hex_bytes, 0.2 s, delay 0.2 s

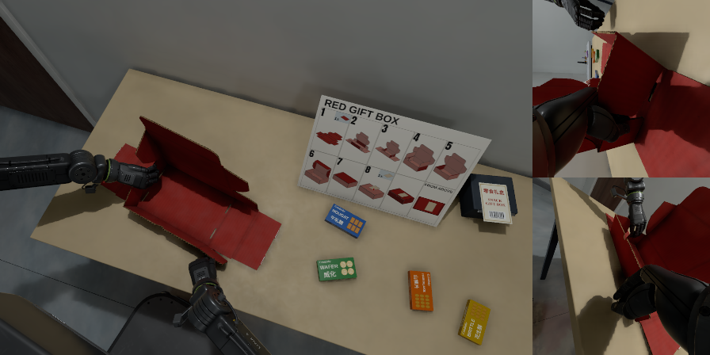R -172 985 138, -2 100 7, -36 -7 93, 3, tips 13 31 104, 18 47 105, 4 47 105, -10 48 102, -23 49 92. L -339 988 425, 31 78 54, -86 -1 51, 0, tips 11 -33 104, 19 -43 105, 4 -43 105, -10 -43 102, -25 -41 92. Base. Camera 1027, 0 92 39, 100 0 0

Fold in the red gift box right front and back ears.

75E842802800800800F658008008008008008008008008008008008008037FE7F3800800800800800800FFF800800800800800800800800800800800800800800800800800800
